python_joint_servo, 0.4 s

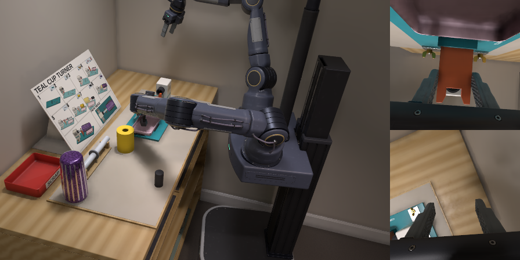R joints 40 17 36 72 -38 73 23, 518 -444 301, 30 -16 -94, -47 -88 0, 60. L joints 11 72 43 75 7 44 84, 523 -135 87, -16 -90 -42, 99 -17 0, 49. Torso joints 531. Base. Camera 313 1292 892, 1 -84 -55, -99 -7 9
right.servo_j([0.691, 0.304, 0.631, 1.254, -0.657, 1.278, 0.393])
right.gripper.move(0.060)
left.servo_j([0.191, 1.265, 0.748, 1.311, 0.127, 0.770, 1.459])
left.gripper.move(0.049)
torso.move(0.531)
base.move(0.000, 0.000, 0.000)

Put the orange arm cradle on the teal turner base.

left.servo_j([0.196, 1.283, 0.741, 1.307, 0.124, 0.763, 1.442])
left.gripper.move(0.039)
